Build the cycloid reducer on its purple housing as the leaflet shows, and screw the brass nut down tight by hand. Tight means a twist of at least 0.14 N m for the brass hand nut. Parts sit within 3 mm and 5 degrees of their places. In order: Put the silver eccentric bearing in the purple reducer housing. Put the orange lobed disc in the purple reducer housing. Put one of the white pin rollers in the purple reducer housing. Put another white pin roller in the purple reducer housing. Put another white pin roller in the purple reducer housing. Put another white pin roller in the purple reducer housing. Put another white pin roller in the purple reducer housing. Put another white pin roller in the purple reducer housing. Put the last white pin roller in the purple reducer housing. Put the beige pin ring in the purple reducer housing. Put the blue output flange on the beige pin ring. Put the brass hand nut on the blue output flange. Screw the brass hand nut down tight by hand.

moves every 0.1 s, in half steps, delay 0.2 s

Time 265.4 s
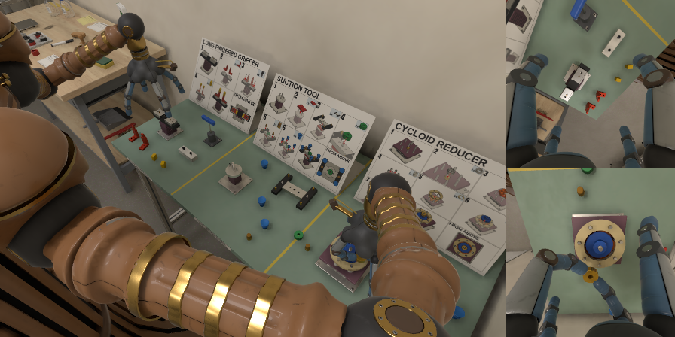C547 R559697351499600500600501500023t500479662i623500675m499521662r384500677e524578265 L396671504500600500559500419196t500610679i610500679m500390679r390500679e301641494

R487506528501498498500e511508525
R492508514e507502517
R496508505
hold
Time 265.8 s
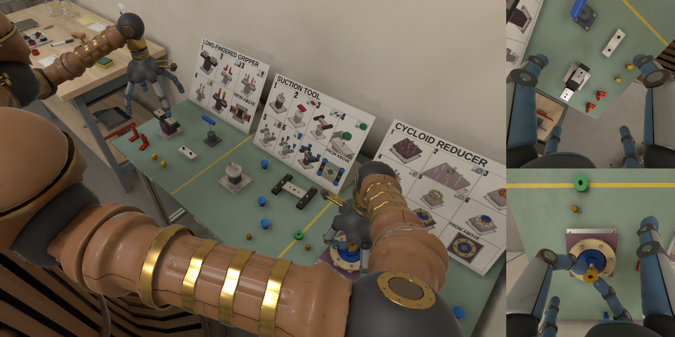C547 R557699357500600500600500502023t500479662i623500675m499521662r384500677e527579270 L396671504500600500559500419196t500610679i610500679m500390679r390500679e301641494

hold
hold
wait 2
R498500499t500506496m502492495r501500500
R498504499
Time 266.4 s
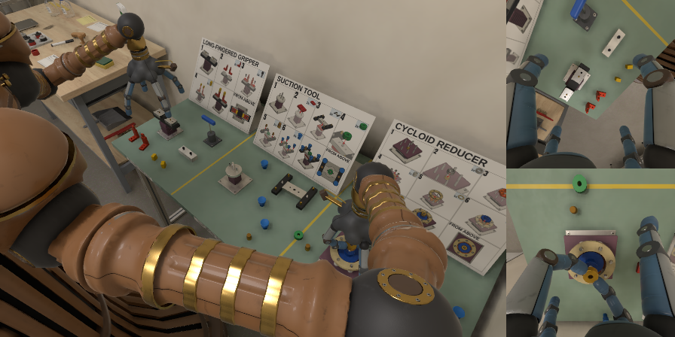C547 R557700358500600500600500502023t500479662i623500675m499521662r384500677e527579271 L396671504500600500559500419196t500610679i610500679m500390679r390500679e301641494

R500506500
R498506499
R498506499
R498506499
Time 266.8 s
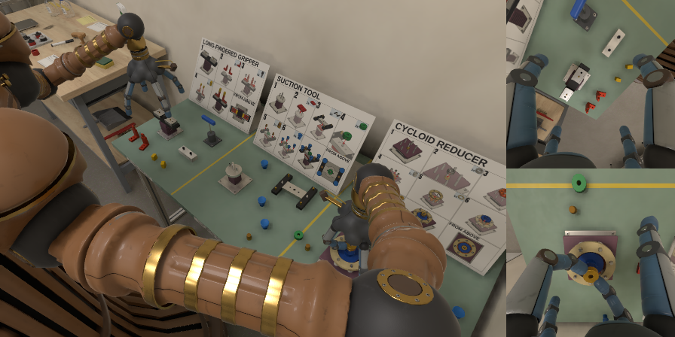C547 R557701358500600500600500502023t500479662i623500675m501521662r385500677e527580271 L396671504500600500559500419196t500610679i610500679m500390679r390500679e301641494

R498504499
R498504499
R498506499
R498506499
